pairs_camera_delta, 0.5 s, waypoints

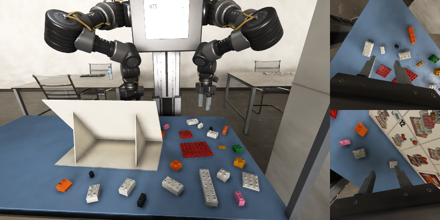R -157 8 784, 3 92 39, -58 33 -74, 52. L 210 -21 828, 2 92 38, 43 34 -84, 50. Base. Camera 436, -2 -92 -38

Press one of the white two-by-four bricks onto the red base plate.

R: position x=-40 y=+2 z=-5 rotation rx=+0.2 ry=+7.9 rz=+3.3 | L: position x=-46 y=+27 z=+72 rotation rx=+0.2 ry=+7.4 rz=+3.0 | base forward=+0 left=+0 turn_left=+0.0
